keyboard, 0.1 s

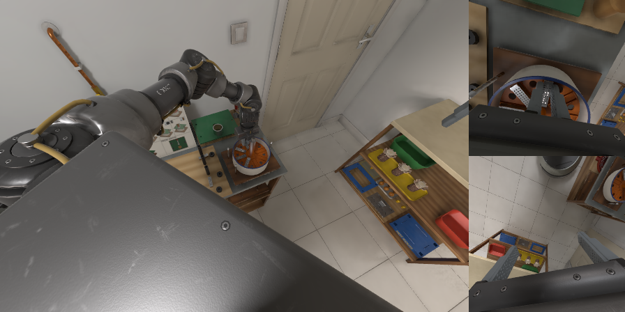R 525 278 225, 0 100 0, -85 0 53, 110. L 59 720 512, 0 100 0, 92 0 40, 15. Base. Head 32 59. Camera 814, 0 86 51, 100 0 0

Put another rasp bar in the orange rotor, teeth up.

L> x7
